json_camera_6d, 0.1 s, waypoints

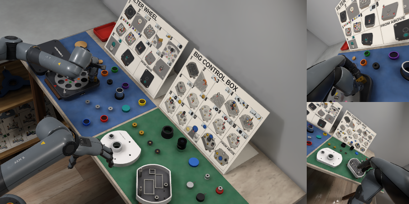R -203 188 1348, -8 70 71, 93 -20 30, 96, tips 17 -13 122, 29 106 123, 6 107 125, -18 107 121. L -264 -111 1853, -7 70 71, -14 70 -70, 9, tips 16 -33 123, 25 -58 125, 6 -59 125, -14 -43 56. Base. Camera 2180, 8 -70 -71
{"right": {"position": [-0.203, 0.188, 1.348], "rotation": [-0.347, -0.689, 0.637, 0.934, -0.196, 0.298], "gripper": 0.096, "thumb": [0.017, -0.013, 0.122], "index": [0.029, 0.106, 0.123], "middle": [0.006, 0.107, 0.125], "ring": [-0.018, 0.107, 0.121]}, "left": {"position": [-0.264, -0.111, 1.853], "rotation": [0.988, 0.149, -0.043, -0.136, 0.701, -0.700], "gripper": 0.009, "thumb": [0.016, -0.033, 0.123], "index": [0.025, -0.058, 0.125], "middle": [0.006, -0.059, 0.125], "ring": [-0.014, -0.043, 0.056]}, "base": [0.000, 0.000, 0.000]}

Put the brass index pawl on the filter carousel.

{"right": {"position": [-0.203, 0.187, 1.349], "rotation": [-0.347, -0.689, 0.636, 0.934, -0.196, 0.298], "gripper": 0.096, "thumb": [0.017, -0.013, 0.122], "index": [0.029, 0.106, 0.124], "middle": [0.006, 0.107, 0.125], "ring": [-0.018, 0.107, 0.121]}, "left": {"position": [-0.264, -0.110, 1.853], "rotation": [0.987, 0.155, -0.050, -0.145, 0.701, -0.699], "gripper": 0.000, "thumb": [0.018, -0.042, 0.121], "index": [0.024, -0.053, 0.123], "middle": [0.006, -0.057, 0.124], "ring": [-0.013, -0.042, 0.056]}, "base": [0.000, 0.000, 0.000]}
